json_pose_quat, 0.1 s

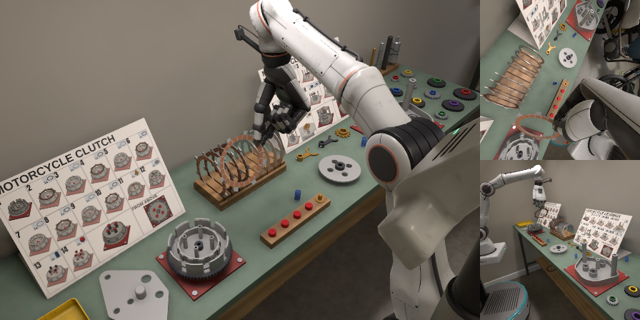R 577 117 1130, -24 52 -82, 13 -82 -56, 0, tips 21 59 176, 23 76 178, 9 65 89, -14 60 80, -31 59 72. Base. Camera -196 434 1727, 74 -25 -63, -33 -95 -1
{"arm": {"position": [0.577, 0.117, 1.130], "rotation": [0.283, -0.950, -0.095, 0.096], "gripper": 0.000, "thumb": [0.021, 0.059, 0.176], "index": [0.023, 0.076, 0.178], "middle": [0.009, 0.065, 0.089], "ring": [-0.014, 0.060, 0.080], "little": [-0.031, 0.059, 0.072]}, "base": [0.000, 0.000, 0.000]}

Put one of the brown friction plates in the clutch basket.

{"arm": {"position": [0.559, 0.139, 1.100], "rotation": [0.354, -0.923, -0.087, 0.122], "thumb": [0.025, 0.088, 0.163], "index": [0.029, 0.045, 0.164], "ring": [-0.014, 0.061, 0.079], "little": [-0.030, 0.059, 0.072]}}
